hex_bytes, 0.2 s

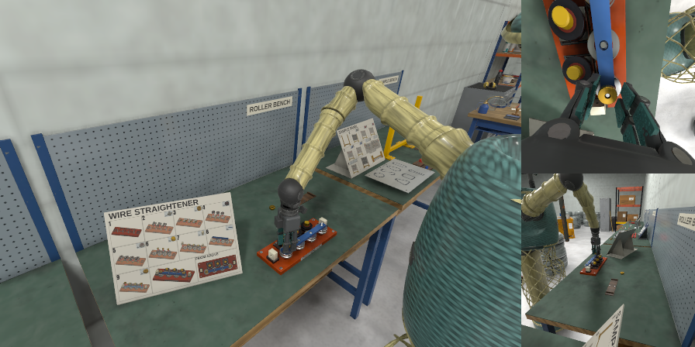R 110 721 811, 1 100 1, 34 0 -94, 37. Base. Camera 808, 1 46 89, 100 -2 0

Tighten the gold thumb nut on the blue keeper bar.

7FC7FC8028007FE791D3A800800800
